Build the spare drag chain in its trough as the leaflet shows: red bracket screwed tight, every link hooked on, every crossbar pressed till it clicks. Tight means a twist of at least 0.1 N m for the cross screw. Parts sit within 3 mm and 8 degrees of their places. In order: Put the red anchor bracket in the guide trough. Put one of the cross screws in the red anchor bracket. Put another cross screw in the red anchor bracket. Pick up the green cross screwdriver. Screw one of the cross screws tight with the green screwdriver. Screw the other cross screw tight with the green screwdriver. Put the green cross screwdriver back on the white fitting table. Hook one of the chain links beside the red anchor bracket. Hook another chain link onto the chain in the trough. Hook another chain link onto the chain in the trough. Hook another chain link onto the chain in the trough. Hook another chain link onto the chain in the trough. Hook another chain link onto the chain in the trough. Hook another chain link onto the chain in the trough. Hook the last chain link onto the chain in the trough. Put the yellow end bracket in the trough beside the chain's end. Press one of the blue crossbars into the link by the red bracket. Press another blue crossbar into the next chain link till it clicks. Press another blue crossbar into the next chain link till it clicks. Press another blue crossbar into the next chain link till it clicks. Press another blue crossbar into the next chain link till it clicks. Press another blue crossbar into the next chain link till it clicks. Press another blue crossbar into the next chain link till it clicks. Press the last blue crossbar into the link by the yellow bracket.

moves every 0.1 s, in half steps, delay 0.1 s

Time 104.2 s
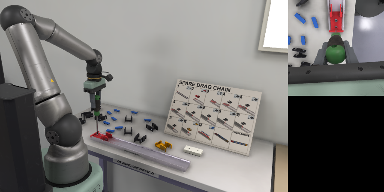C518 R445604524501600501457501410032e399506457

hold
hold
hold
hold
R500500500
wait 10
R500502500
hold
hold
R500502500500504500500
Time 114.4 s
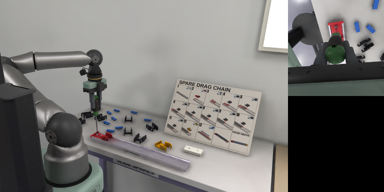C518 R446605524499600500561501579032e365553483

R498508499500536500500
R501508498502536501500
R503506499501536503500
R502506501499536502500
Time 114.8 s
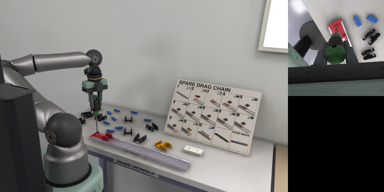C518 R446605524499600500580501560032e365555484

R498506499500536500500
R498508499500538500500
R498508499500538500500
R498506499500536500500
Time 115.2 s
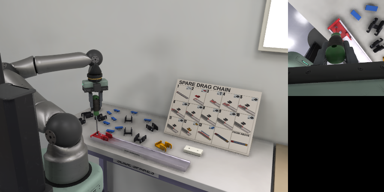C518 R446605523499600501595500532032e364559486

R498506499500536500500
R502506501499536502500
R502506501499536502500
R498508499500536500500
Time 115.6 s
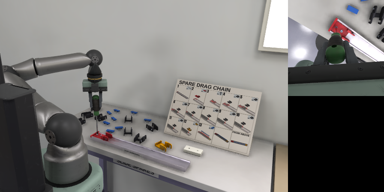C518 R446605523499600501600501506032e365562487

R498508499500538500500
R500506504497538501500
R500506504497536501500
R498508499500536500500
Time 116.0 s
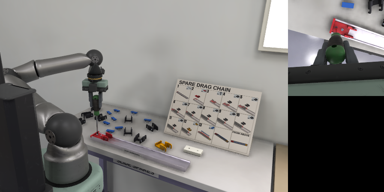C518 R446605524499600500598501482032e365565489

R501506498502536501500
R497506501500536500500
R498506499500536500500
R497508501500536500500
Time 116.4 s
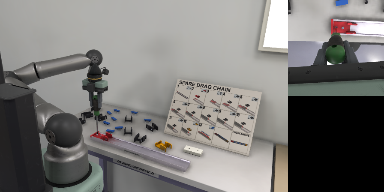C518 R445605523500600502588501453032e364568490

R501506503499538502500
R501502503499526502500
R501498498502508501500
R501496498502496501500
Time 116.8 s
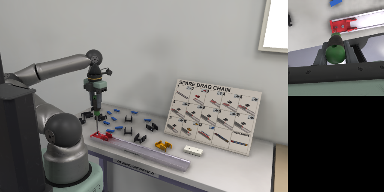C518 R445605524500600501580501440032e365570491

R500498500500492500500
R500498500500492500500
R498496499
R500494500
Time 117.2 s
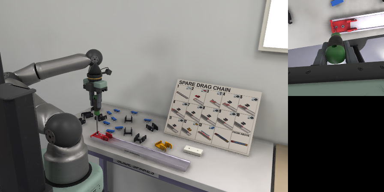C518 R445604523500600502583501445032e365569490

R500496500
R500496500
hold
hold
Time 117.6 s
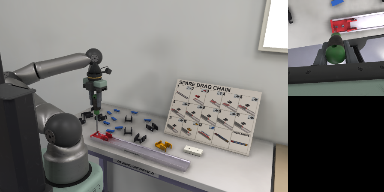C518 R445603523500600502583501445032e365568490

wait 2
Re499492497
hold
Re500488496
R502500501499480502500e502462485
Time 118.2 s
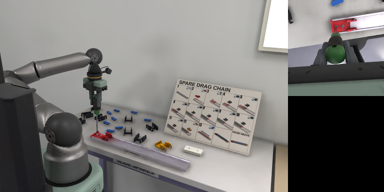C518 R445603524499600502583501445032e365566490

R500500500500444500500
R500500500500418500500
R499498502498412499500
R502498501500412500500
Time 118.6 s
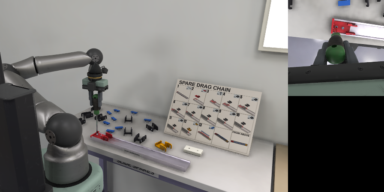C518 R446603524499600500600501495032e365555485

R497500498501412498500
R498500499501412498500
R502500501500412500500e512456479
R503500499500410500500
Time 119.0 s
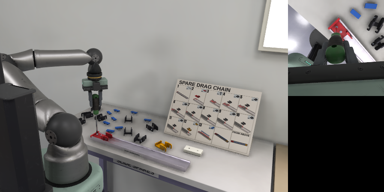C518 R446603524499600500581501559032e367544479

R500500500500410500500
R500498500500412500500
R501498503500412500500e519456474
R498498499501412498500
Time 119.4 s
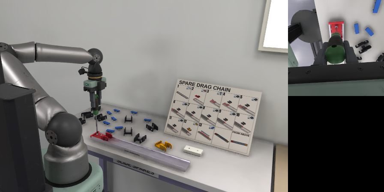C518 R446603524499600499533501594032e372534474

R500500500500412500500e522456473
R500500500500412500500e522464481
R501500498502412501500
R499498497502412501500
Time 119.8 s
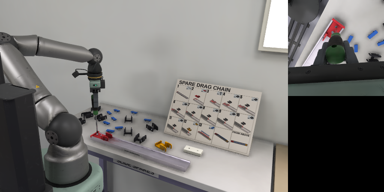C518 R446603524500600499466501594032e377525468

R500498500500412500500
R499500502500412500500
R500500500500410500500
R498498499501412498500e544460474
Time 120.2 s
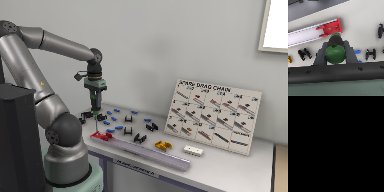C518 R446603524500600499410501544032e388514462

R499498502500412500500
R498500499500412500500
R503498499502412501500e547470478
R498498499500412500500e522488489
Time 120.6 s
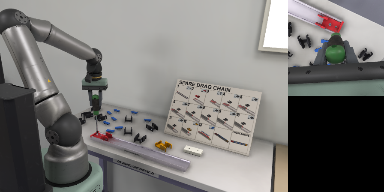C518 R445603524501600500401501486032e398506457

R500500500500412500500e505498498
R500500500500412500500e502500501
R500498500500412500500e504498500
R500498500500432500500e500500500
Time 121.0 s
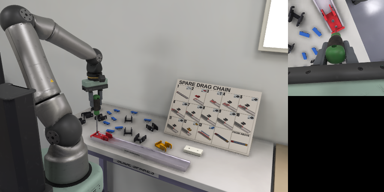C518 R445603524501600501439501421032e399505456

R500500500500468500500
hold
hold
R500500500500500500500
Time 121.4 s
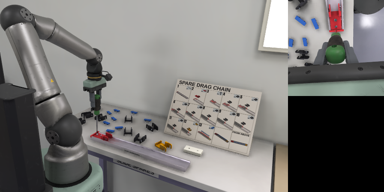C518 R445603524500600501450501413032e399505456

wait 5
R503500499
hold
hold
hold
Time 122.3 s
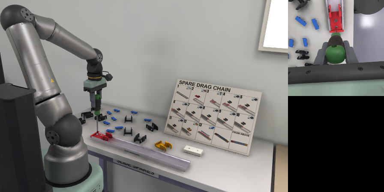C518 R445603524500600501450501413032e400505456

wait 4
R499502502
R499504502
R500504500
R501504498
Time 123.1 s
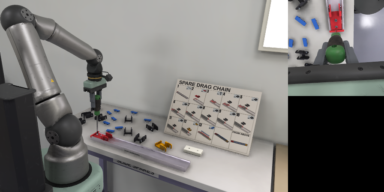C518 R445604524500600501450501413032e400506457

R500504500
hold
R500504500
hold
hold
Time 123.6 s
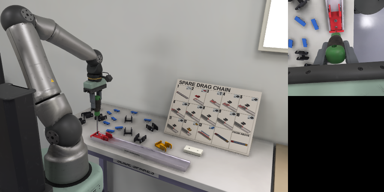C518 R445604524500600501450501413032e400506457

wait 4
R500506500
hold
R500506500500512500500
R500506500500536500500
R500504500500552500500
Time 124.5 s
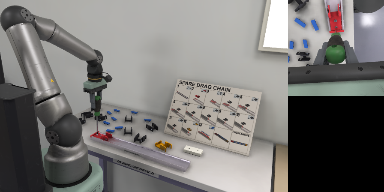C518 R445605524500600501440501420032e397507458

R500506500500556500500
R500506500500558500500
R500506500500558500500
R496506503499556497500
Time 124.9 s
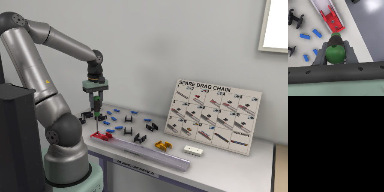C518 R446605524500600501412500453032e390512461

R499506502498558499500
R500506500500558500500
R501506498502558501500
R498506499501556498500
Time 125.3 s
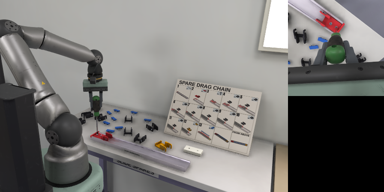C518 R446605524500600500400500494032e383518465

R499506502498556499500
R500506500500558500500
R500506500500558500500
R500506500500558500500
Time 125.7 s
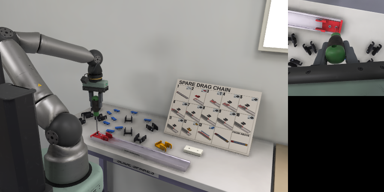C518 R446605524500600500407500537032e377525469

R500506500500558500500
R500506500500556500500
R499506502498556499500
R499506502498558499500
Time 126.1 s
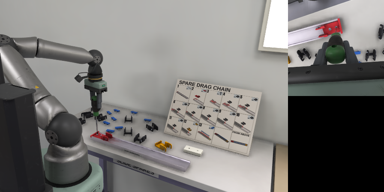C518 R446605525500600499435501576032e373532473

R497506498501558498500
R497506498501558498500
R500506500500558500500
R502506501499556502500
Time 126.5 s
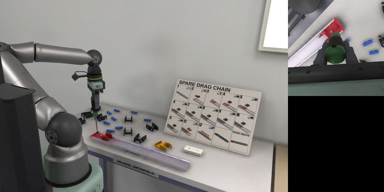C518 R446605524500600499473501596032e369538475

R500508500500556500500
R500506500500558500500
R498506499500558500500
R498506499500558500500
